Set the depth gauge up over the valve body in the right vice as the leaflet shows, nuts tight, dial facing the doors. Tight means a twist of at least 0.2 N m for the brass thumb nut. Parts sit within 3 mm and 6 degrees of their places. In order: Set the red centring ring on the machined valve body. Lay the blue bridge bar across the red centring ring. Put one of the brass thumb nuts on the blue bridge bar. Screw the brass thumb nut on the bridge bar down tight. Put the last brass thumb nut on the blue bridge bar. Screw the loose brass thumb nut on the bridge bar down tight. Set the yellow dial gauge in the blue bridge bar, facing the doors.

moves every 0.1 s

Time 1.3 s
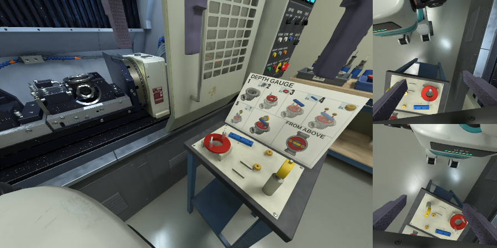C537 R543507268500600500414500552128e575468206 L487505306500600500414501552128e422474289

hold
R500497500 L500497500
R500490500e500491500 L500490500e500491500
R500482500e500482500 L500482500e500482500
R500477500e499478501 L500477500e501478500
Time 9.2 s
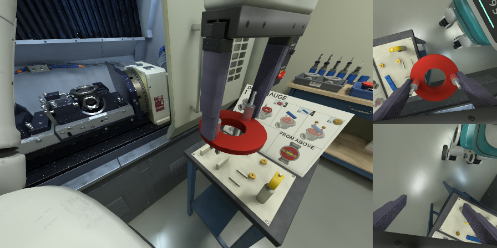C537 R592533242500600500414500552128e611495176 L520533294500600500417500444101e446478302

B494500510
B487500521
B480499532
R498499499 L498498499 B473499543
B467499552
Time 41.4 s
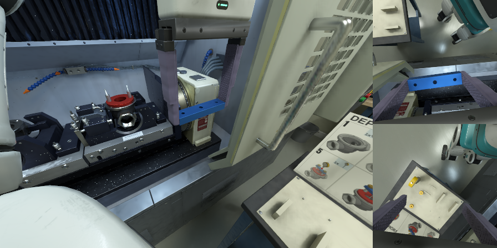C537 R591533242500600500414500552128e611496176 L504534308501600500416501445115e433482305

L456503538e462519508
L455503539500501501500e465521507
L455502540500501501500e468522505
L455502540500501501500e471521503
L455503540e474521502
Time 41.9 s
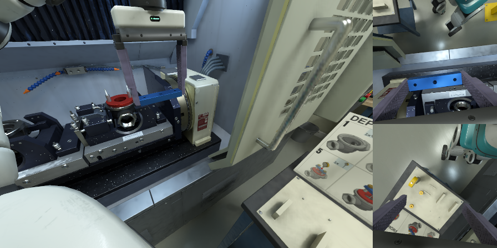C537 R591533242500600500414500552128e611496176 L480536329501600499415500447115e414494309

L456502540e477520501
L456502540501501500500e480518500
L455503540e483516500
L455503540500501501500e487512499
L455503540e492506498
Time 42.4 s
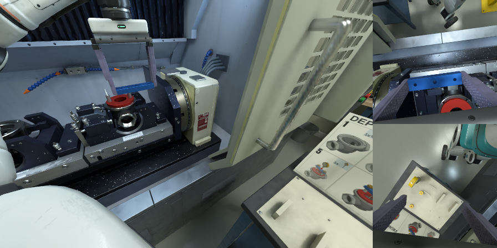C537 R591533242500600500414500552128e611496176 L455538351501600499414500449115e403504309

L455503541e495503497
L455503541e498502499
L456502540e502501502
L458503538501501501500e507500505
L462503535e511499507
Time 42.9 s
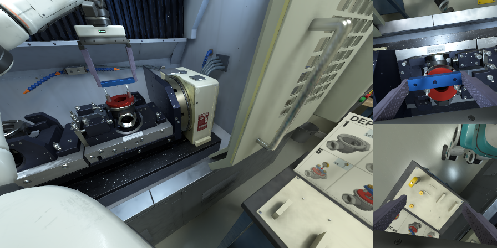C537 R591533242500600500414500552128e611496176 L433540370501600498414500449115e403505310

L470501528e512498507
L479500520e511497506
L489499511
L497498505
hold
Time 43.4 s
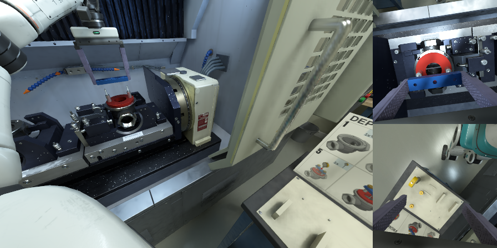C537 R591533242500600500414500552128e611496176 L423541379500600499414500449115e408505313

hold
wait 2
L501501500
L502503500501501499500
L502504501
L501504501
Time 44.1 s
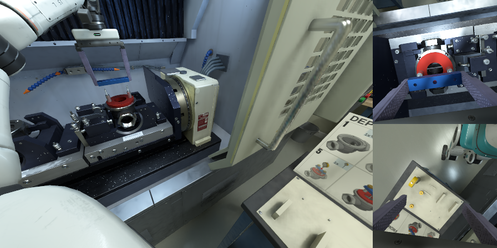C537 R591533242500600500414500552128e611496176 L423543379501600500413501450115e407506313

L501504500
L501505500
L501505500
L500505500
L500504500
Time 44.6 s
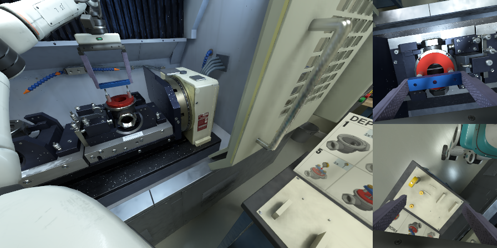C537 R591533242500600500414500552128e611496176 L424545379501600500413501450115e405507312

L500504500
L500505499
L500505499
L500505500
L500505500
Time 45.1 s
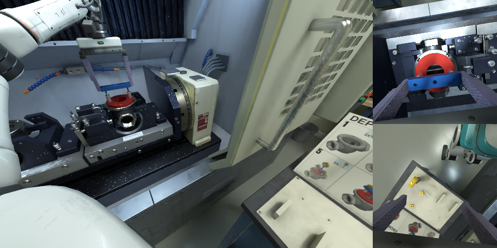C537 R591533242500600500414500552128e611496176 L424548379501600500413501450115e404509312

L500505500
L500504500
L500504500
L500505500
L500505500
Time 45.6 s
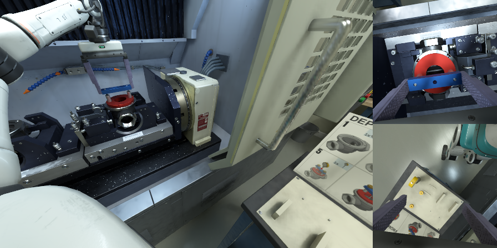C537 R591533242500600500414500552128e611496176 L424551379501600500413501450115e402510312

L500505500
L501505500
L501504500
L500503500
hold
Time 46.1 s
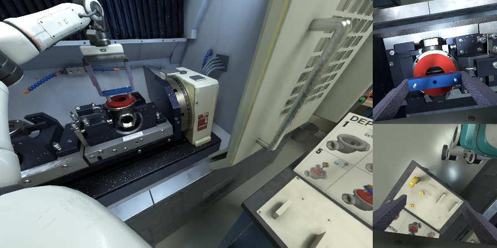C537 R591533242500600500414500552128e611496176 L424553379501600500413501450115e401511312

hold
L500501500500500500513
hold
hold
hold
L501492500
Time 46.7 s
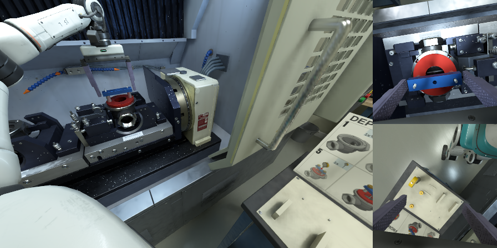C537 R591533242500600500414500552128e611496176 L424554379501600500413501450128e401511312

L501478500
L509469492
L523469479
L535475468e498488491
L542483462e496490490
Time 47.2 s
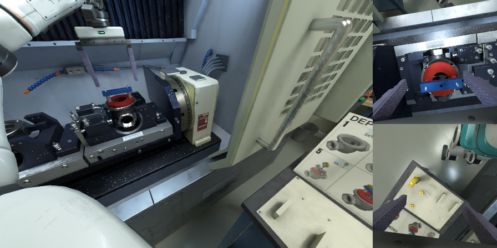C537 R591533242500600500414500552128e611496176 L433540371501600501413501450128e403505310

L546490459e497492493
L547495457e499493495
L548497457e503492497
L548497457e508489498
L548498457e512486499
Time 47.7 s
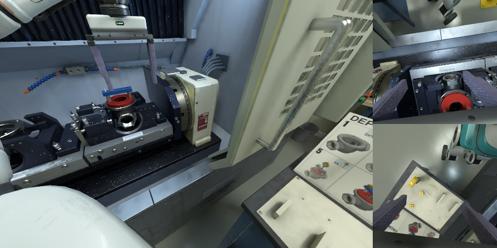C537 R591532242500600500414500552128e611495176 L458536349500600501413501450128e404500307

L548498456e515484499
L548498456e520481499
L548498457e524479498
L549498457e528478497
L549497457e531478496
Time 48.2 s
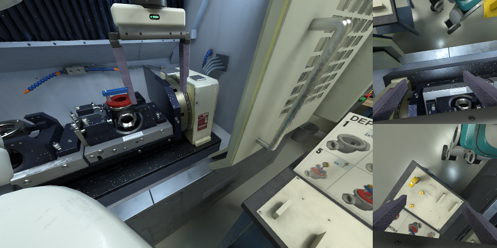C537 R591533242500600500414500552128e611496176 L482535328500600501413500450128e416489306

L549498457e535478495
L549498457e538478493
L547498457499500500500e539480491
L545498459e540483489
L540498465e535487489
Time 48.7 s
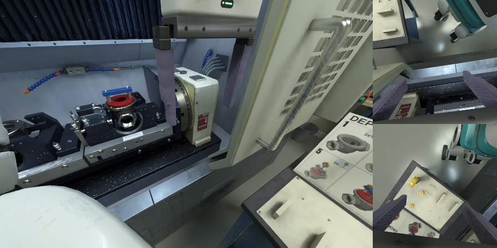C537 R591533242500600500414500552128e611496176 L507533304499600501413499450128e437478301

L532499472e528491490
L521500481
L509500492
hold
hold
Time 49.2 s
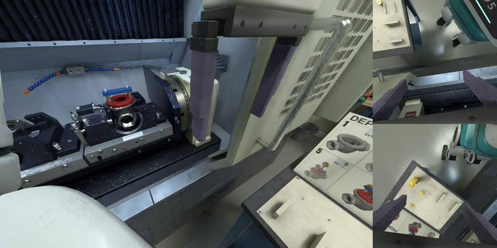C537 R591533242500600500414500552128e611496176 L519533294499600500413499450128e445475298

hold
L501500500 B500500498
B500500492
B499500483
B499500473
